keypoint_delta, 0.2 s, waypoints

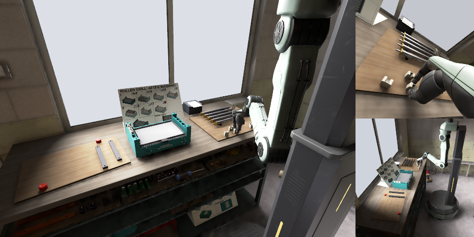R 370 595 1041, 0 100 0, -8 0 100, 8, tips 20 37 148, 21 75 150, 8 52 89, -13 48 80. Base. Camera 633, 0 44 90, 100 1 0

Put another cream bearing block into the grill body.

R500500500500500505501500495t500503500i501495500m500500500r500500499 B500500500
